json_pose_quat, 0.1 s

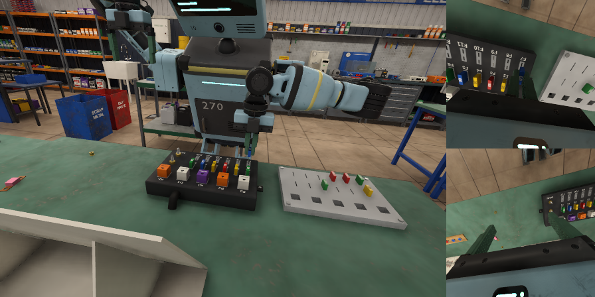R 350 -253 335, 0 0 -100, 0 100 0, 110. L 408 132 96, 0 0 -100, 0 100 0, 8. Base. Camera 969 126 371, -89 -12 -44, -17 98 6
{"right": {"position": [0.350, -0.253, 0.335], "rotation": [0.000, 0.000, -1.000, 0.000], "gripper": 0.110}, "left": {"position": [0.408, 0.132, 0.096], "rotation": [0.002, 0.002, -1.000, -0.002], "gripper": 0.008}, "base": [0.000, 0.000, 0.000]}

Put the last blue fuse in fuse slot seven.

{"left": {"position": [0.408, 0.133, 0.091], "rotation": [0.001, 0.002, -1.000, -0.001], "gripper": 0.000}}
